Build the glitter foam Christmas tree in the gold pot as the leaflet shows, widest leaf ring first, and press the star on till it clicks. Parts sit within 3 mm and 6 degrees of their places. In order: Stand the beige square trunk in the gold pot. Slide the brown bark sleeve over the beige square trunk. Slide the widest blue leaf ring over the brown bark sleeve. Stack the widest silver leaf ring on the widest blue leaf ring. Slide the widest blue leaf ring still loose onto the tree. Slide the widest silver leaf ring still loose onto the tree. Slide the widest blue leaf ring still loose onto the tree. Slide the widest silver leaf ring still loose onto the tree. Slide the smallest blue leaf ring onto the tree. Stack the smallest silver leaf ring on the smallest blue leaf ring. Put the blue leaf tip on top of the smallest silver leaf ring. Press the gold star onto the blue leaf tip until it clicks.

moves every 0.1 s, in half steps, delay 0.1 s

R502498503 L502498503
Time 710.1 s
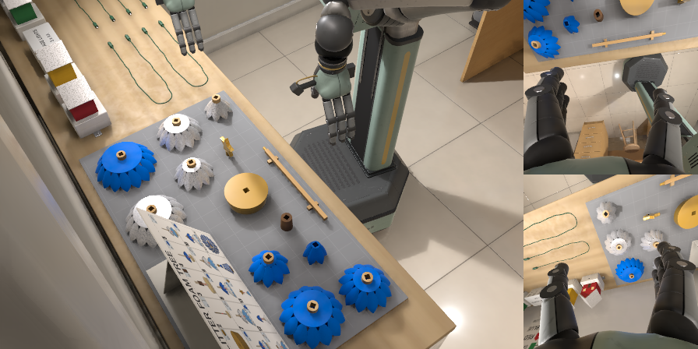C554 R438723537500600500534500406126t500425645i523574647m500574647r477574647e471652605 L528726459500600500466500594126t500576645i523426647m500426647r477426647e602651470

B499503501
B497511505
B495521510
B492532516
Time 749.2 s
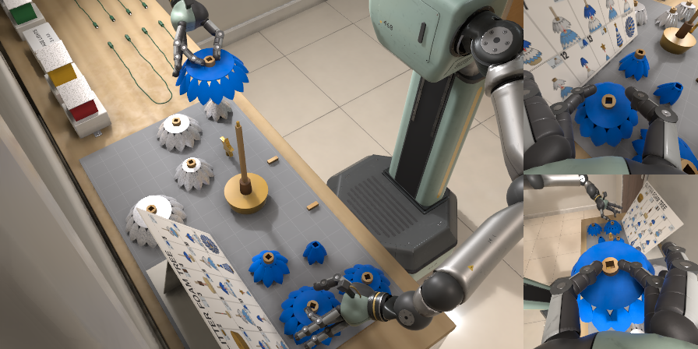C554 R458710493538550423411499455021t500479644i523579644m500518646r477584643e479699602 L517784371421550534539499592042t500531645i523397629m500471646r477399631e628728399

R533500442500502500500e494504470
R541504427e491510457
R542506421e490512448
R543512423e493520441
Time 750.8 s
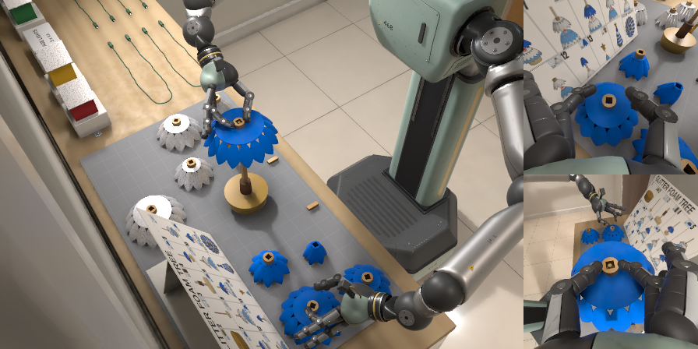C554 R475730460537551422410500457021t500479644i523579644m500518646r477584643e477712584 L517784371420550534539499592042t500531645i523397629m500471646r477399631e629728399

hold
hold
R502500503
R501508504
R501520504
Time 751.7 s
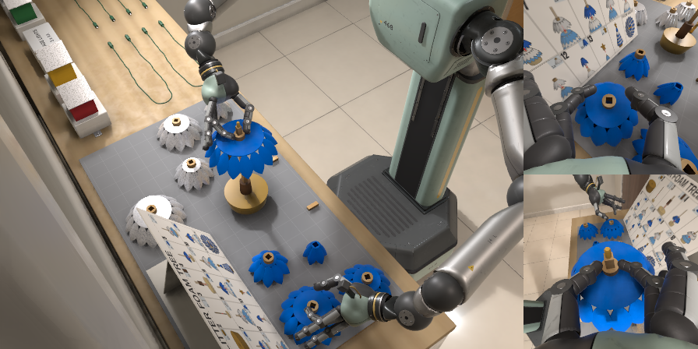C554 R474744460537551422410500457021t500479644i523579644m500518646r477584643e478719586 L517784371420550534539499592042t500531645i523397629m500471646r477399631e628728399

R501598504e510546500
R501598504e510544497
R503602505e512544496
R502596503e511538492
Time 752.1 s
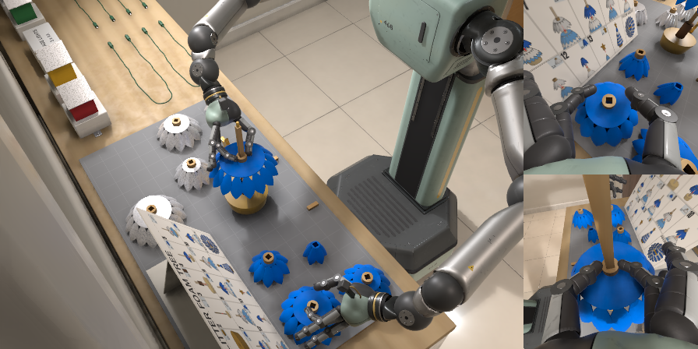C554 R474766460537550422410500457021t500479644i523579644m500518646r477584643e480728586 L517784371420550534539499592042t500531645i523397629m500471646r477399631e628728399

R501584504
R500568503
R501546502
R502524503t500512496i500499501m500483494r500504498
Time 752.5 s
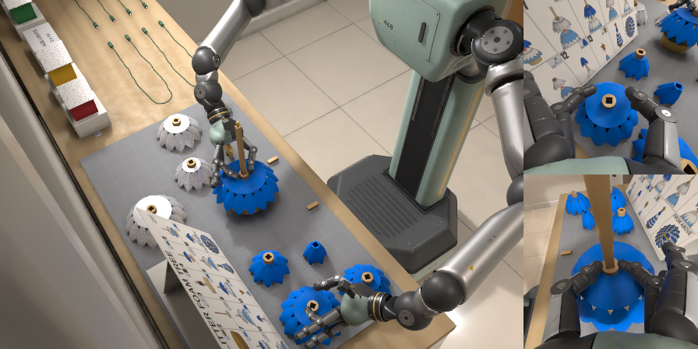C554 R474781460537550422410500457021t500479644i523579644m500518646r477584643e482733585 L517784371421550534539499592042t500531645i523397629m500471646r477399631e628728400

R502510503t500504499i500499500m500494499r500501499
R500502503t500499500i500500499m500501500r500499500
Ri500501500
Rt500499500i500501500
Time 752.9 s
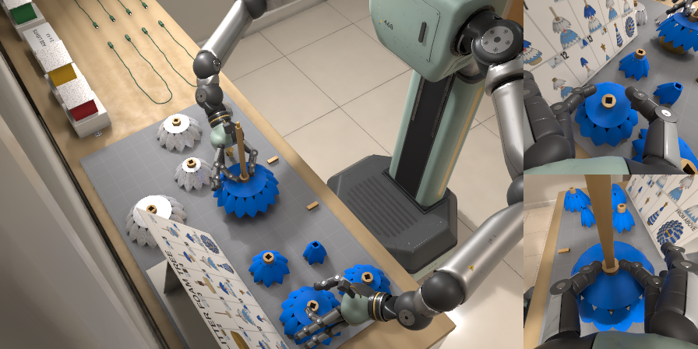C554 R474783461537550422410500457024t500478645i523579644m500520647r477583643e482735585 L517784371420550534539499592042t500531645i523397629m500471646r477399631e628728400

R501500502t500499500m500500499r500502500
Rt500497500i500504498m500504500r500504498
Rt500492500i500510494m500509500r500509495
Rt500489500i500514492m500510500r500512492
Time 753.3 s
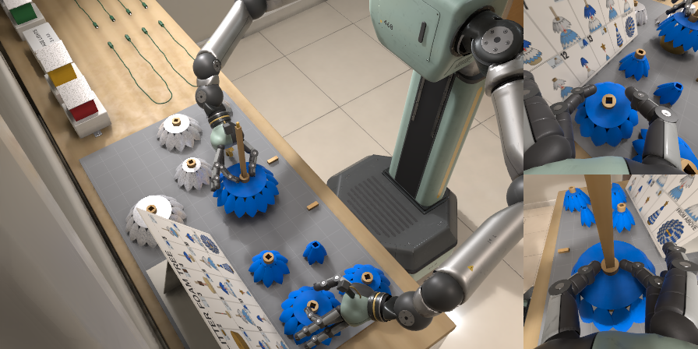C554 R474783460537551422410500457031t500475645i523583643m500523646r477588641e482735585 L517784371420550534539499592042t500531645i523397629m500471646r477399631e628728400

Rt500492500i500513492m500506500r500510493
Rt500497500i500511493r500507494
Ri500509493r500505495
R501496504i500507495
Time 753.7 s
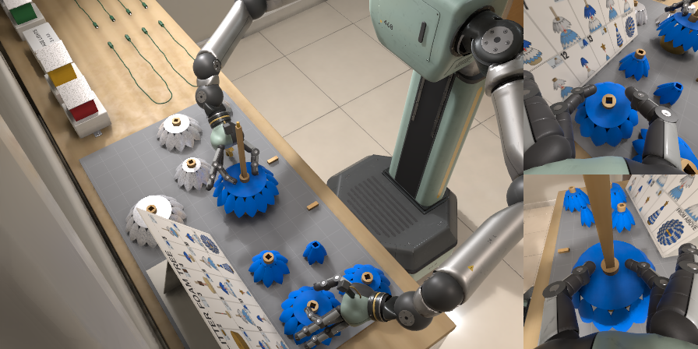C554 R474783460537551422410500457043t500468645i523598633m500529646r477596635e482735585 L517784371420550534539499592042t500531645i523397629m500471646r477399631e628728399

R498494511
R494490519i500502498
R486482532t500501500
R477476541499502498500r500507494
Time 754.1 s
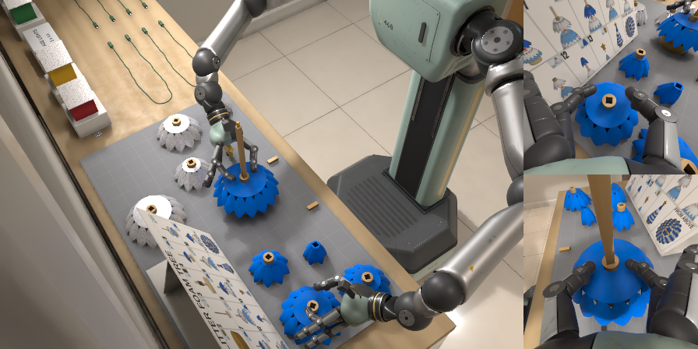C554 R473782463537551422410500457043t500468645i523600631m500529646r477596635e482734586 L517784371420550534539499592042t500531645i523397629m500471646r477399631e628728400

R467480533499510498500t500503500i500502498m500496500r500506495
R460488519500518500500t500501500i500504496m500500501r500506495
R452494498500528500500i500504496m500501500
R448500483500534500500i500503498e504510502
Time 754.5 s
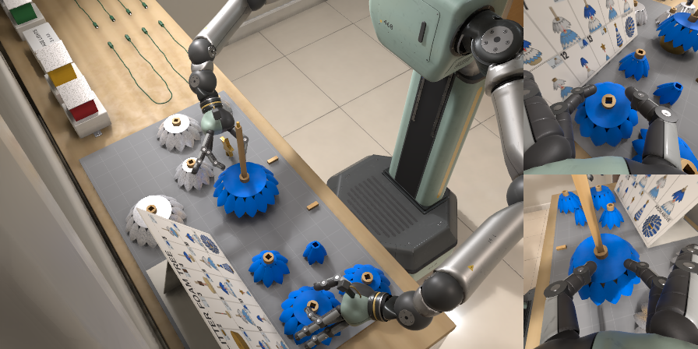C554 R463779468527550418405500469041t500469645i523599632m500528647r477602630e483734593 L517784371420550534539499592042t500531645i523397629m500471646r477399631e628728400

R448504475500536500500m500501500
R447504474498536501500i500503497
R447504474498538501500
R448504475500538500500
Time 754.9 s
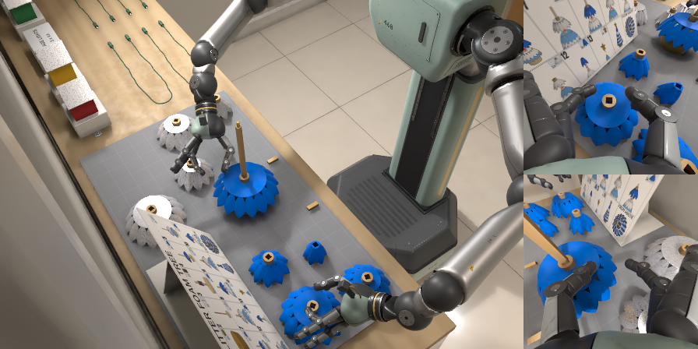C554 R453780463507550414400500492042t500469645i523602630m500529647r477603629e483736593 L517784371420550534539499592042t500531645i523397629m500471646r477399631e628728400

R448504478500538500500
R448506478501538502500
R448506475501538502500e504512468
R450506474498538501500e502510462
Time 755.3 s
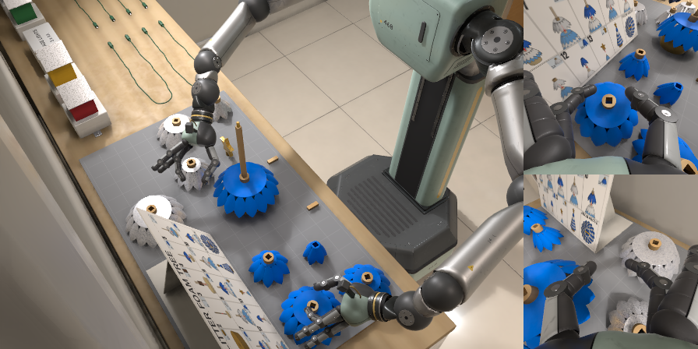C554 R438781457479551416403500524042t500469645i523603629m500529647r477603629e485741587 L517784371420550534539499592042t500531645i523397629m500471646r477399631e628728400

R448504475498538501500
R447502474498538501500e512522447
R446502472500538500500e521532436
R447504474501536502500e525534428
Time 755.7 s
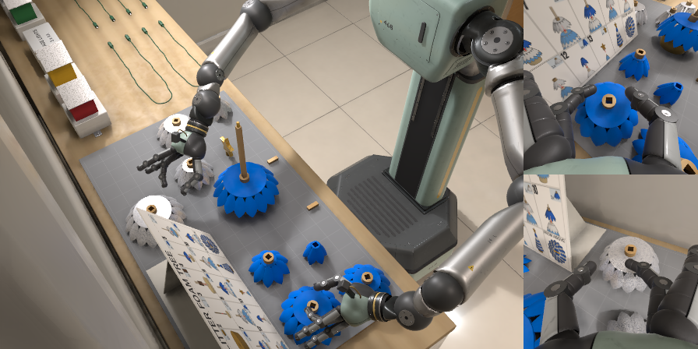C554 R426783451457550425413500550042t500469645i523603629m500529647r477603629e487745576 L517784371420550534539499592042t500531645i523397629m500471646r477399631e628728399

R449504473501536502500e524522427
R454502476500534500500e521510429
R466500483498526501500e520506442
R480502492500516503500e515506460
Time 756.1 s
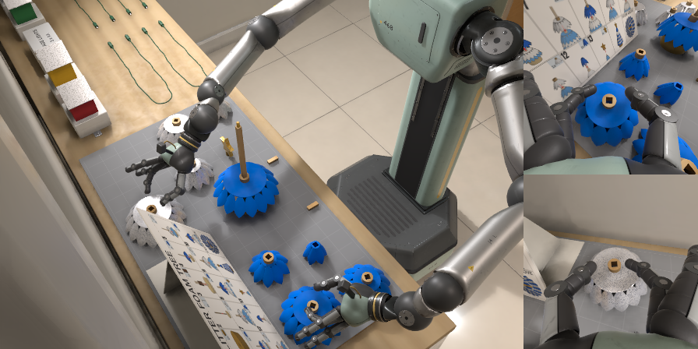C554 R416783446442551436426500567042t500469645i523603629m500529647r477603629e490748566 L517784370420550534539499592042t500531645i523397629m500471646r477399631e629728399

R492500499501508502500
hold
hold
hold
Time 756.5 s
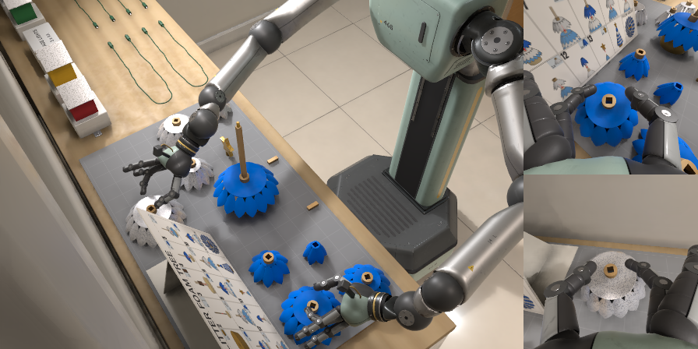C554 R414784446438550439430499571042t500469645i523603629m500529647r477603629e492749561 L517784371420550534539499592042t500531645i523397629m500471646r477399631e628728400

hold
R500506500
R499514498
R498524497
R498532497
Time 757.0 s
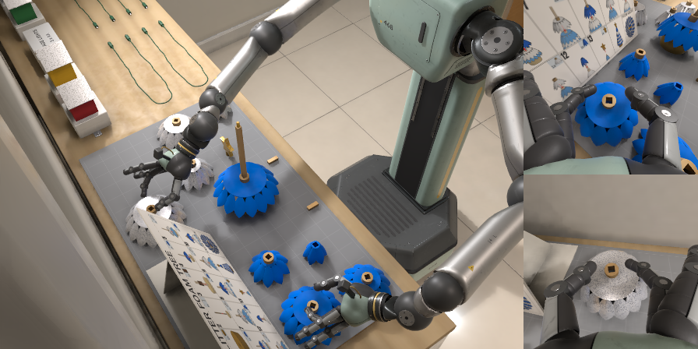C554 R414787445439550439429499571042t500469645i523603629m500529647r477603629e493749559 L517784371420550534539499592042t500531645i523397629m500471646r477399631e628728400

R499534496
R499528496t500502500m500498500
R499518498t500505500m500495500
R500510503t500508500m500491500
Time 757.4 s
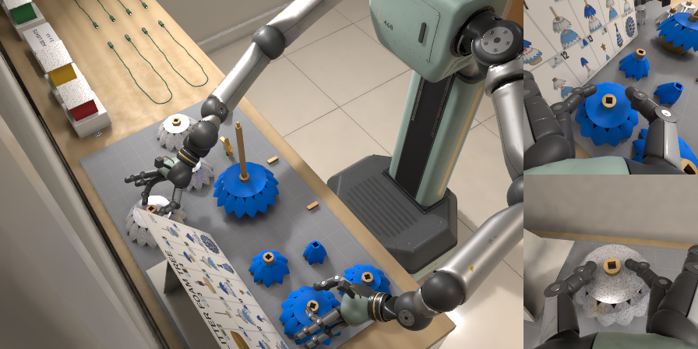C554 R413794443439550439429499571039t500471645i523603629m500527647r477603629e495750556 L517784371420550534539499592042t500531645i523397629m500471646r477399631e628728400

Rt500511500m500489500
Rt500512500m500489500
Rt500502499i500499501m500495498
Rt500505497i500495504m500487494r500497502
